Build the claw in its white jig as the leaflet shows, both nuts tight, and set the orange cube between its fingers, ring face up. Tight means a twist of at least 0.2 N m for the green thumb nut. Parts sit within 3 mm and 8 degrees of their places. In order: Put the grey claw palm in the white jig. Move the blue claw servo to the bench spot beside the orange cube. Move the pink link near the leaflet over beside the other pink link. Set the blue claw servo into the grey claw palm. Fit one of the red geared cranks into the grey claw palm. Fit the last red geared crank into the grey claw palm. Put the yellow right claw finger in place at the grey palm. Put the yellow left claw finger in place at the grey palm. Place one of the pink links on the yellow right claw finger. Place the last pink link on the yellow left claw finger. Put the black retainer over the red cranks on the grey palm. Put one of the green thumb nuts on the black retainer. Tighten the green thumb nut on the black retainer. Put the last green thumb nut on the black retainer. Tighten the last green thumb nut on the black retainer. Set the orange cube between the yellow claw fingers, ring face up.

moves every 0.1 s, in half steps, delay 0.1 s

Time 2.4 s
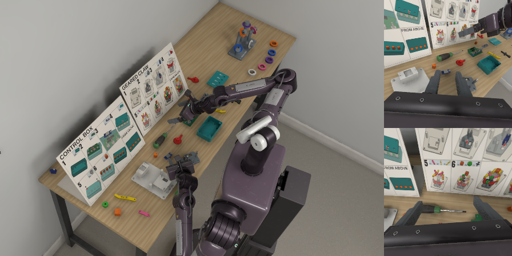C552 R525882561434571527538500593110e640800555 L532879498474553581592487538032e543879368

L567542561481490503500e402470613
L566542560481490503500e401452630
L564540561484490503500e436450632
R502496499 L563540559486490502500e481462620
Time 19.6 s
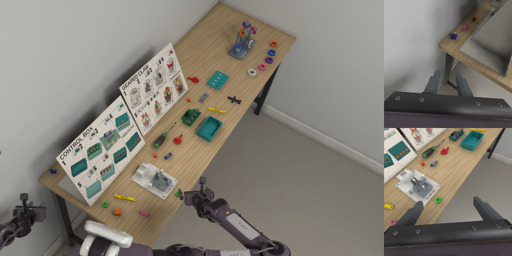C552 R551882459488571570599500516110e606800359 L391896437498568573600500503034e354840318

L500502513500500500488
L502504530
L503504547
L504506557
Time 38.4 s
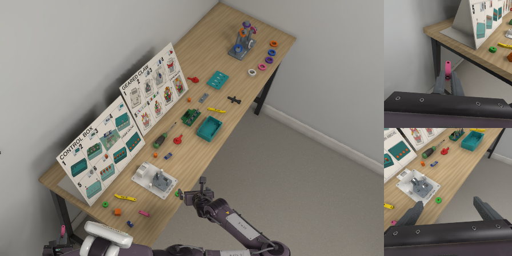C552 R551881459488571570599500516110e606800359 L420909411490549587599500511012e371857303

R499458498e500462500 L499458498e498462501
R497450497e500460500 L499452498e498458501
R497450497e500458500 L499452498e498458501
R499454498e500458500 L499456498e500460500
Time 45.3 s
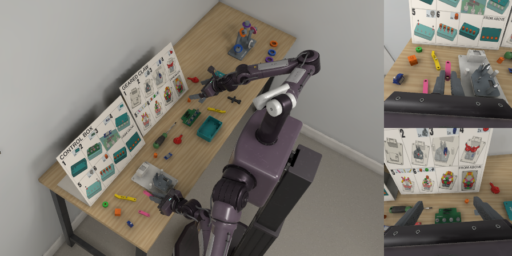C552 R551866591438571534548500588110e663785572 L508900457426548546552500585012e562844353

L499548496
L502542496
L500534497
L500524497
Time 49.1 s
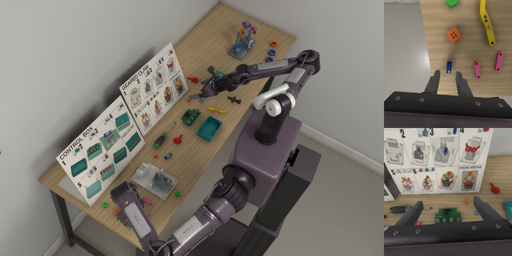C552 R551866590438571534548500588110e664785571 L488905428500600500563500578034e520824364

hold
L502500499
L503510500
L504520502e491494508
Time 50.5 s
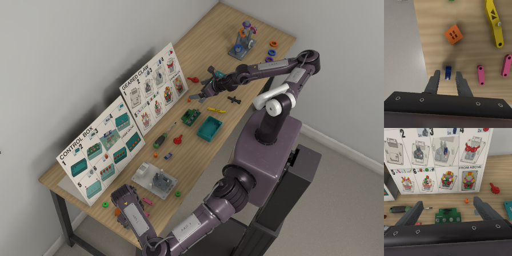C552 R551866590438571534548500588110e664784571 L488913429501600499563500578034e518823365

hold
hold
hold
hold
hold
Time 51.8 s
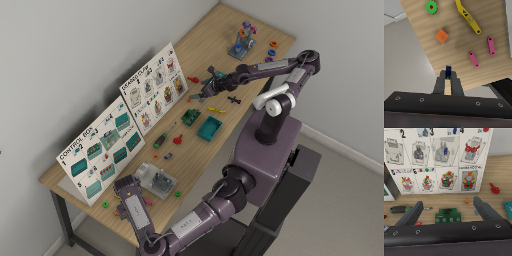C552 R551866590438571534548500588110e664785571 L488894429500600499589500546011e513807364

L521454535500558500500e477462522
L525466542500558500500e473464530
L529476547499560498500e468462543
L530484548499560498500e468456545
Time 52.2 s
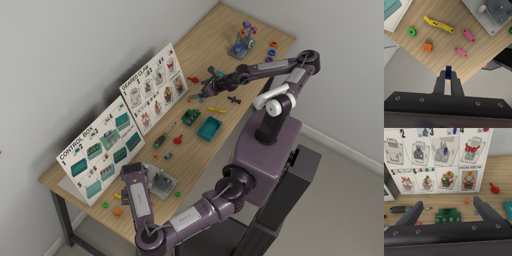C552 R551866590438571534548500588110e664785571 L492886436499600500600501508011e510800367

Re497506503 L528490549502558499500e471454550
L530494548502558499500e474452553
L530498548500560500500e475458557
L529500547500560500500e479476559
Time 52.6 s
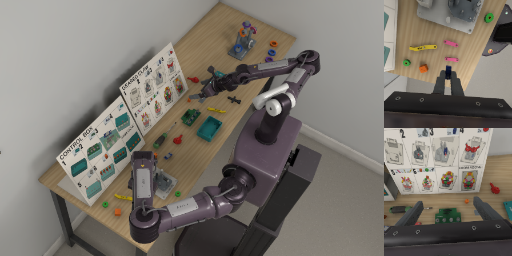C552 R551866591438571534548500588110e664785571 L499883447500600499593500463011e503790378

L529498547500558500500e482488554
L529498547503558500500
L530498548503560500500
L530498548502560499500
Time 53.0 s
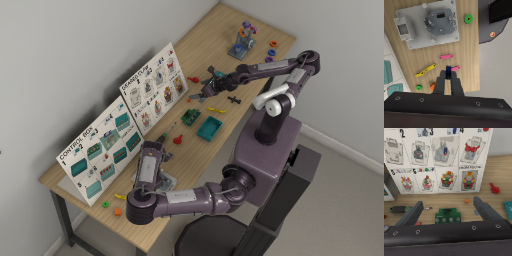C552 R551866591438571534548500588110e664785571 L505883458500600499567500426011e500786390

L528500549500558500500
L528502549500558500500
L531504550500558500500
L532510551500560500500
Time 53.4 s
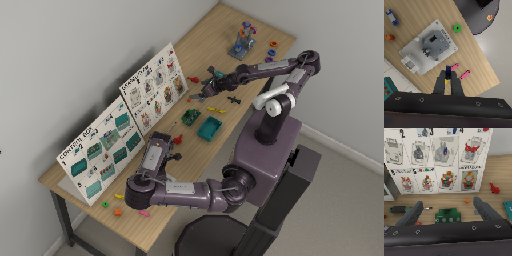C552 R551866591438571534548500588110e664785571 L511884469500600500527500404011e498785403

L531520550502560499500
L530530548502558499500e505500571
L528542542503554500500e519452591
L523550533501550502500e547404625
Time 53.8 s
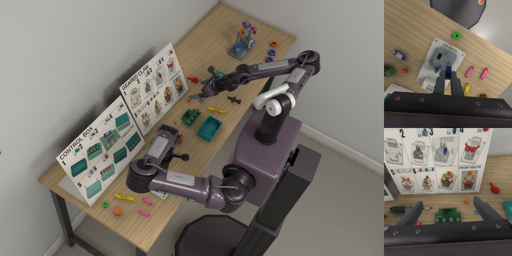C552 R551866591438571534548500588110e664785571 L518888480500600500481500402011e498786418

L511552519501542502500e563412625
L502548509501530502500e557450596
L501542502502516499500e537488563
L500532497502506499500e515510534
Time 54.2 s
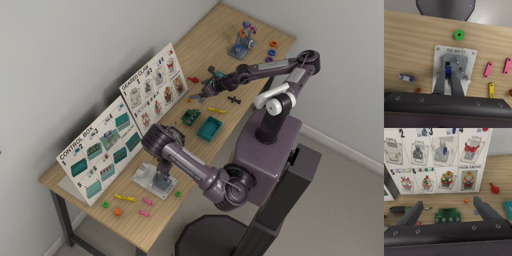C552 R551867591438571534548500588110e664785571 L522900486499600500451499413011e510770443

L499520496
L500508497
hold
hold
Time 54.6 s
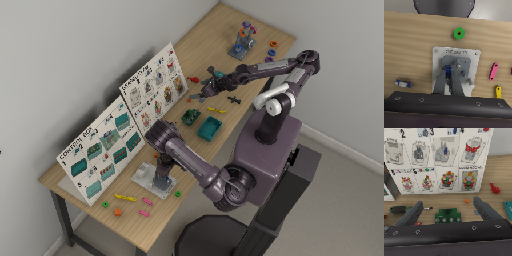C552 R550866590438571534548500588110e664785571 L521905486500600500449500414011e511771447

hold
L502498499498500507500
R500498497 L502498499497500518500
L504498499496500527500
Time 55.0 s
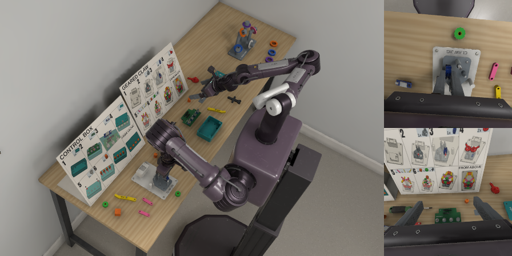C552 R551866590438571534548500588110e664785571 L521905486496600499449497414011e513771450

L504498499495500528500e528512542
L504498499493500529500e520522536
L504500499497502521500e508524522
L503506497
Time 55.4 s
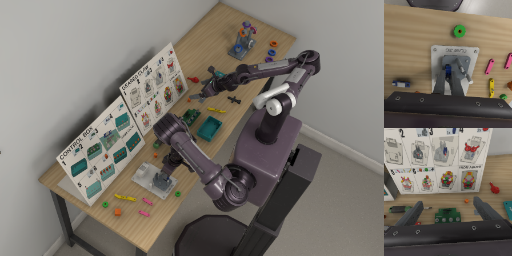C552 R551866591438571534548500588110e664785571 L522905487477597496450485414011e517773456

Le491518495
hold
L503500497e487516490
L506500498e487518490
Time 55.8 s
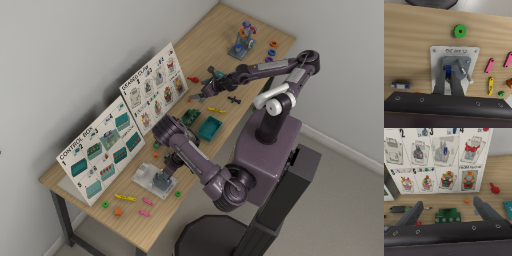C552 R551867591438571534548500588110e664785571 L522906487474596496450483415011e516776456

L503502497502498493500e477518475
L502504496507498484500
L499506496508498478500
L499508496505498478500e484494472
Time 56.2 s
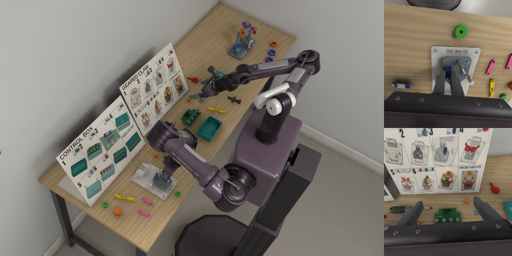C552 R551867591438571534548500588110e664785571 L522906487479598498450488414011e511779450

L502508496503500479500e502484496
L500508497503500482500e509476505
L500506497501500483500e511482509
L500506497
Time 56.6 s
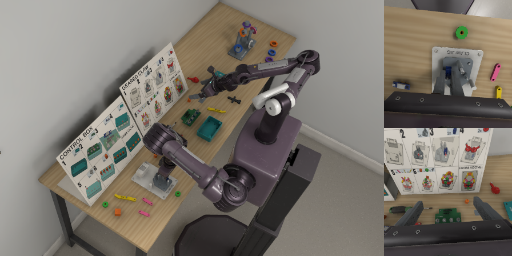C552 R551866591438571534548500588110e664785571 L522908487494600501450498413011e510776447

L502506496500500497500
L502506496
L503506497
hold
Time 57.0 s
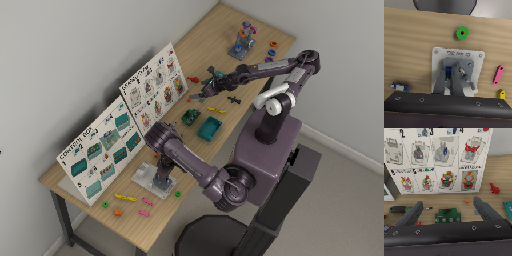C552 R551866591438571534548500588110e664785571 L521910487499600501450500413011e511776448

hold
hold
R497508484500500500460 L503500497500500500525
R494518471500500500460
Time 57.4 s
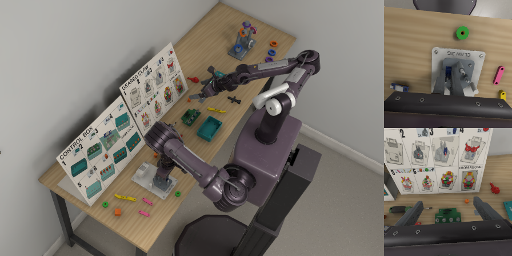C552 R550867590438571534548500588110e663785572 L521910487499600501450500413011e511776448

R489526459500500500460
R484532450
R481542440500500500460
R479548431502500499460
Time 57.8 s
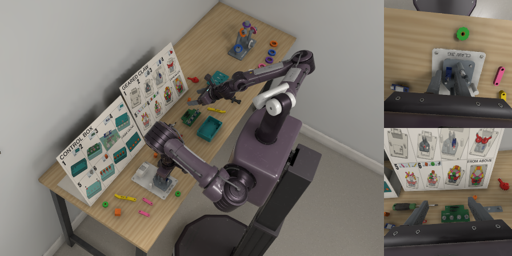C552 R547874581438571534548501588079e659789574 L522910487499600501450500413035e511776448

R477552426502500499466 L497498497
R475554424 L497496497
R477556426500502500500 L500482497
R478556424 L499466496502496499500
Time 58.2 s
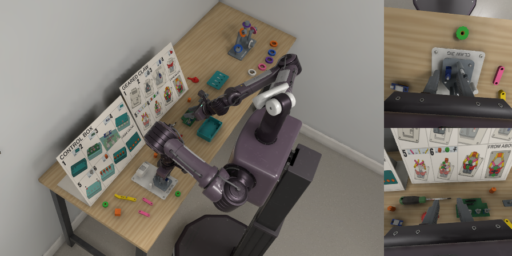C552 R541887564439571534549500587038e645804580 L522909487499600501450500413036e511775448

R479554429 L489454491509472495500
R482552435500500500500 L480448483519446492500e472470419
R483548446 L467454473525430489500
R487544456500500500500 L457464468529422488500
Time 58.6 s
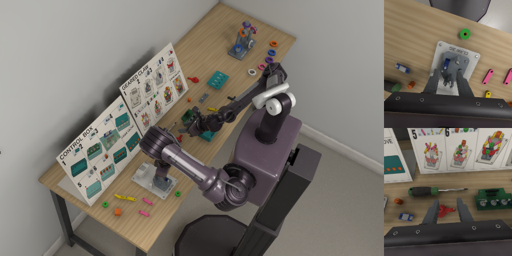C552 R537898551439572534549500587038e636816580 L518899484501599510476511403036e507769437

R491538471 L456474466529418488500e463536351
R497530484 L457480468529418488500e471572329
R501516492 L457486468529418488500e492590332
R502504496 L456488466528418490500e515594349
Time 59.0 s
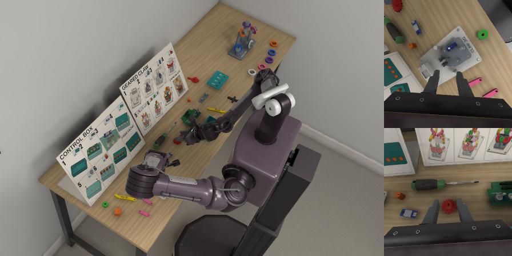C552 R535906546439572534549500587038e629824578 L508894478497594533538531413036e499776404

L456488466527418488500e531584372
L457488468528418490500e538556403
L457490471528418490500
L457490471528420490500
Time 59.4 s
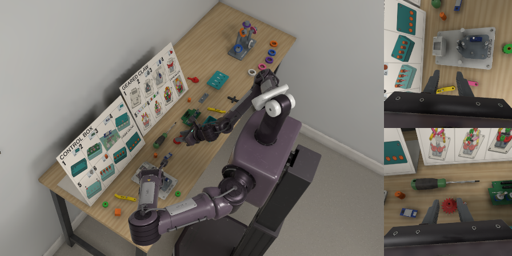C552 R535906546439572534549500587038e629825578 L498892471480587545583539461036e505793376

L459490469529420488500
L459488469529418488500
L459488469528418490500
L456488469528418490500e505508496
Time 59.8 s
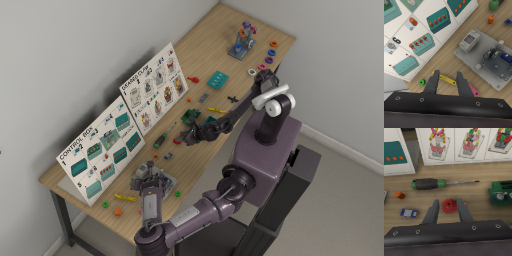C552 R535906546439572534549500587038e629825578 L489890464460580544591532525036e511797365

L453490466528418490500e500508503
L452490465528418490500e495510509
L449494461528418490500e489510517
L447498461526424491500
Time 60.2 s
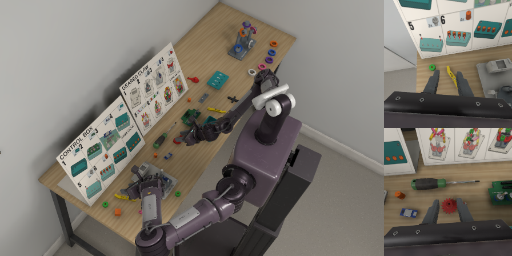C552 R535906546439572534549500587038e629825578 L478888457443576530559514579036e512800364

L456510466519444492500
L469520476512468495500
L484514487504486499500
hold
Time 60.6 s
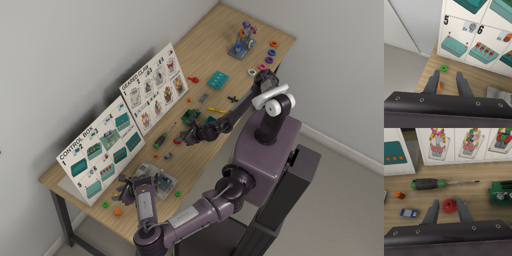C552 R535906546439572534549500587038e629825578 L468891450438577517527500596036e510802367

hold
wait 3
R503500500 L503498500
hold
hold
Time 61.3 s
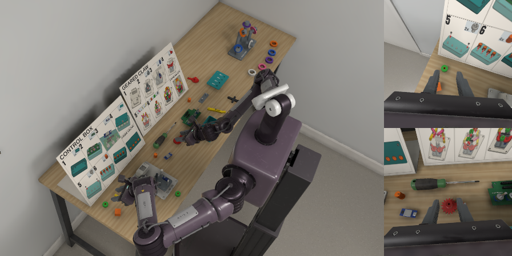C552 R535906546439572534549500587038e629825578 L469891451438577517527500596036e510802367

hold
R497510503
R491520505499500498500
R493524504
R497524503
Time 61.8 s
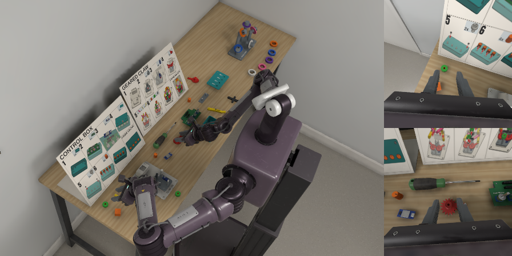C552 R534909547440572534549500587038e628826578 L469891451438577517527500596036e510802367

R500520500
R502514499
hold
hold
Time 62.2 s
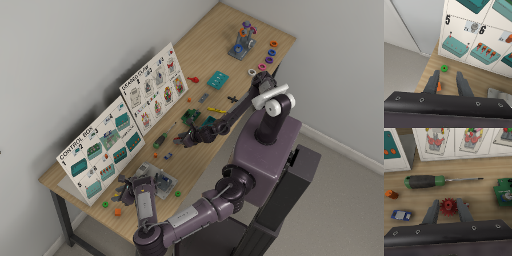C552 R533913547440572534549500587038e627828577 L469891451438577517527500596036e510802367

hold
R503500500500500500463
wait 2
R502498499
hold
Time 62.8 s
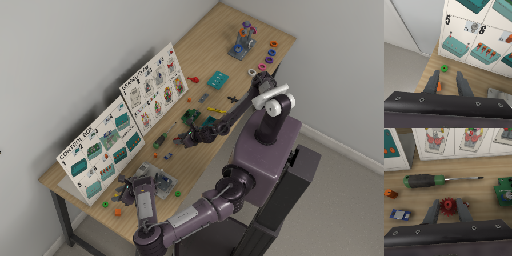C552 R533913547440572533549500587022e627828577 L469891451438577517527500596036e510802367

hold
hold
hold
R502490499
R503478497500498500500
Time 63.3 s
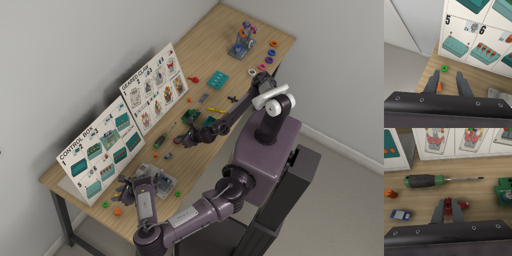C552 R533913547440573533549500587015e627827577 L469891451438577517527500596036e510802367

R503466487500494500500
R504460471500488500500
R507460450500480500500
R509464430501474502500
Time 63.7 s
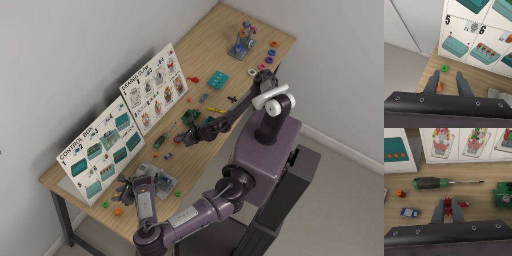C552 R533906543438573529543500590015e629824578 L469891451438577517527500596036e510802367

R508468420501470502500
R507472415500466500500e488496502
R506476417498464501500e486496502
R503480419498464501500
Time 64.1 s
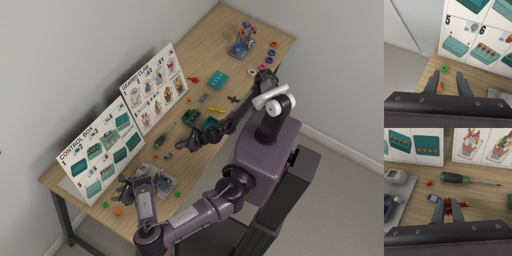C552 R534899525432572514520500598015e627824578 L469890451438576517527500596036e510802367

R497484419500466500500
R489484418500466500500
R480486417500464500500
R469492419500464500500
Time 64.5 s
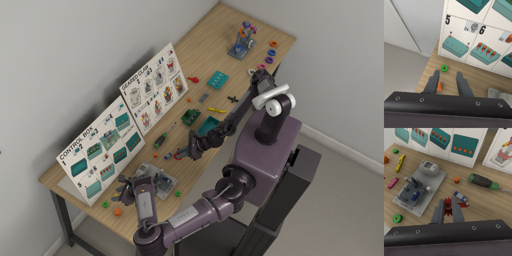C552 R533896510431572498497500600015e623826578 L469891451438577517527500596036e510802367

R461496423500466500500
R458502431499472498500
R462510443499478498500
R471518456500484500500 L503498500
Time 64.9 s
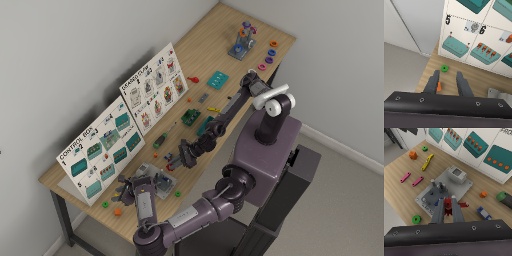C552 R524895493434572481472500596015e611831574 L468891451438577517527500596036e510802367

R483522470500490500500
R493524485
R500518497
hold
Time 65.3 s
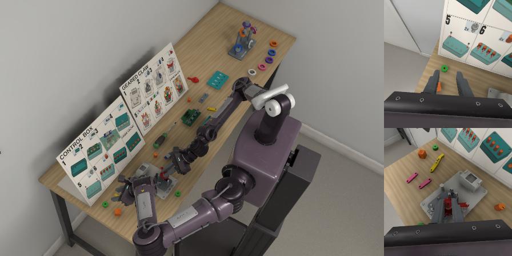C552 R519900486436573475464500593015e604834570 L469891451438577517527500596036e510802367

R503500500
hold
R503500500
R504500502
R505500503498498501500
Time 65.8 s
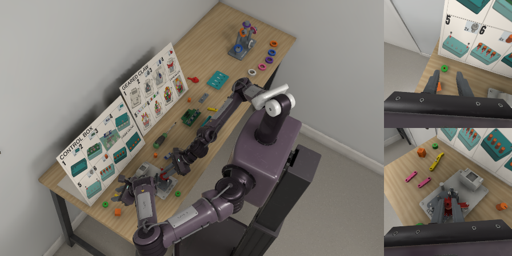C552 R519901486436573475464500593015e604835570 L469891451438577517527500596036e510802367

hold
R504500502
R503502500
R503504500
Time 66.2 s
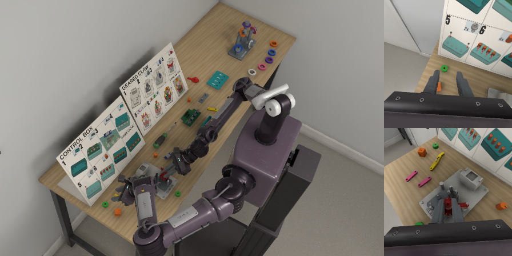C552 R520902486436572474463500593015e605834571 L469891451438577517527500596036e510802367

R503504500
R503504500
R502504499
R502504499
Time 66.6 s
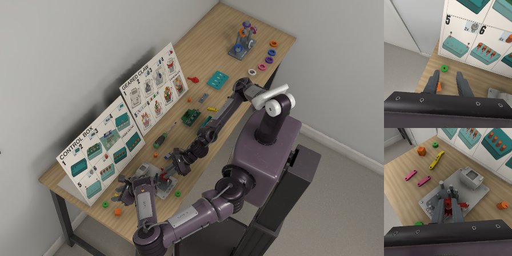C552 R520903486436572474464500593015e605835570 L469891451438577517527500596036e510802367

R503504500
R501504502
R501506502
R503506500
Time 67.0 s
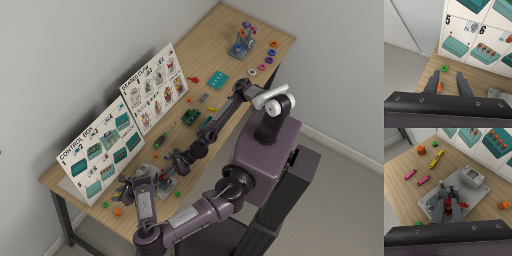C552 R519904486436572474464500593015e605835570 L469891451438577517527500596036e510802367

hold
hold
R503502500500500500519
hold
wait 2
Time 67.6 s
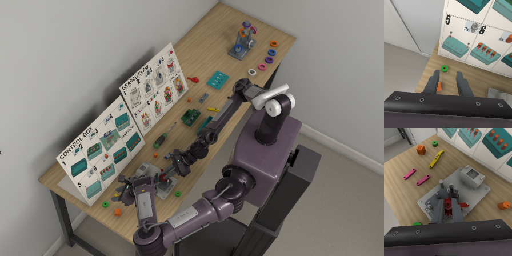C552 R519904486435572475463500593015e605835570 L469891451438577517527500596036e510802367

hold
hold
R503488500
R503470500
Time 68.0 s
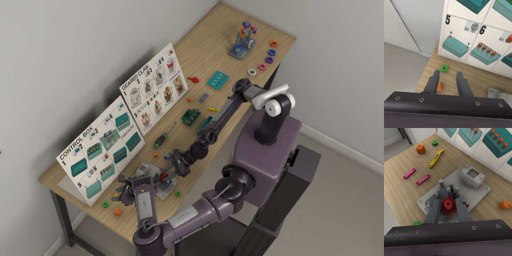C552 R519905486435572475463500593034e605836570 L469891451438577517527500596036e510802367

R506460516500502500500
R511460541500504500500
R515470568500508500500
R521482590501510502500
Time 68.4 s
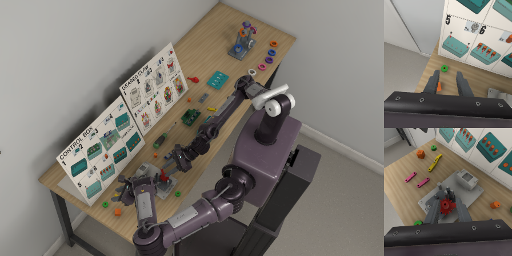C552 R520897490435572476465500594034e608832573 L468891451438577517527500596036e510802367

R524492603501512502500
R522498607500514503500
R523500606498514501500
R525502607498514501500
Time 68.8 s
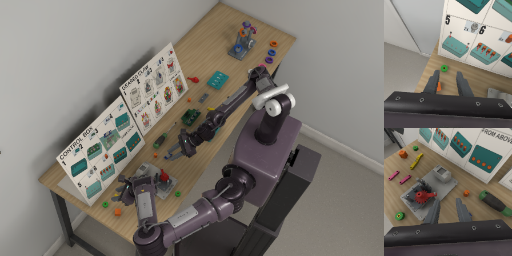C552 R526895515432571483475499597034e627819580 L469891451438577517527500596036e510802367

R523502606501514502500
R522502607501516502500
R522502607500516503500
R523502609500516503500
